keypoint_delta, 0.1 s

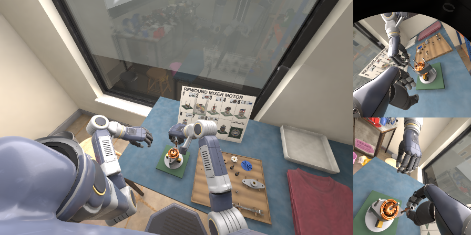R -2 608 339, -2 100 5, -82 -4 57, 5, tips 15 35 124, 24 55 125, 6 56 126, -10 42 57, -22 41 52. L -159 611 319, 20 98 3, -97 21 -13, 19, tips 15 -30 125, 21 -64 125, 4 -65 126, -12 -65 122, -28 -67 109. Base. Camera 765, 0 77 63, 100 0 0

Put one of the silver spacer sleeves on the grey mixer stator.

R499506499497499503505500498t500507498i499497499m501496498r500500500l500500500 L500500500t500500500i500500500m500500501r500500500l500500500 B500500500
